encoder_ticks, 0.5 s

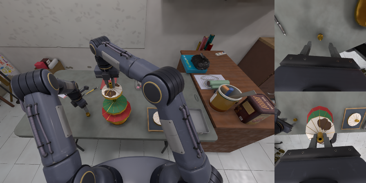R joints -45 57 -5 46 -10 91 43, 494 135 360, -1 0 -100, 0 -100 0, 21. L joints 6 47 -23 83 -3 45 122, 513 379 104, 0 0 -100, -63 -78 0, 60. Torso joints 530. Base. Camera 52 0 802, 66 -2 -75, -3 -100 0
1541,2699,1989,2570,1929,3080,2532,21,2117,2579,1783,2998,2019,2558,3431,60,530,0,0,2048

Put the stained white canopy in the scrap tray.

1533,2707,1989,2470,1929,3172,2523,0,2079,2509,1764,2986,2009,2647,3436,60,530,0,0,2048
